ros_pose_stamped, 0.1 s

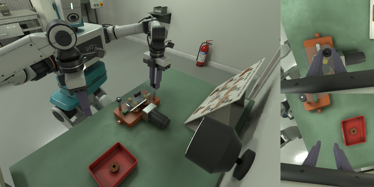R 355 -274 209, -1 0 -100, 76 -65 0, 41. L 489 63 135, 0 0 -100, 95 -32 0, 26. Base. Camera 692 -508 575, -35 69 -64, 89 45 -1
right_pose: {position: {x: 0.3550, y: -0.2743, z: 0.2093}, orientation: {x: -0.907, y: -0.420, z: 0.003, w: 0.001}}
right_gripper: {position: 0.0412}
left_pose: {position: {x: 0.4885, y: 0.0631, z: 0.1349}, orientation: {x: 0.812, y: 0.583, z: 0.001, w: 0.002}}
left_gripper: {position: 0.0262}
base: {forward: 0.0000, left: 0.0000, turn_left: 0.000}

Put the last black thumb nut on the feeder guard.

left_pose: {position: {x: 0.4889, y: 0.0631, z: 0.1326}, orientation: {x: 0.812, y: 0.583, z: 0.001, w: 0.002}}
left_gripper: {position: 0.0197}
